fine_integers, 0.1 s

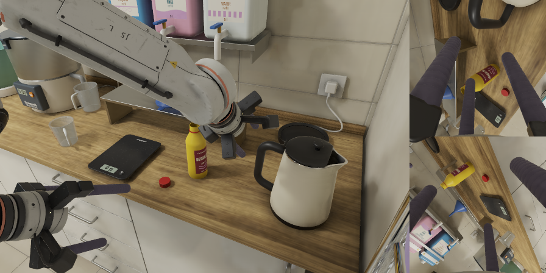R 412 242 205, 12 78 -62, 30 -62 -72, 116. L 587 525 237, 4 66 -75, 36 -71 -61, 69. Camera 760 21 599, -39 73 -56, 89 45 -4
41192,24205,20460,-22353,-2853,-2979,11600,58683,52500,23704,-23884,-4328,-2125,6881

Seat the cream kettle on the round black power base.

39959,25322,19192,-21486,-3016,-3242,11600,59461,52626,22308,-23168,-4651,-2494,6881
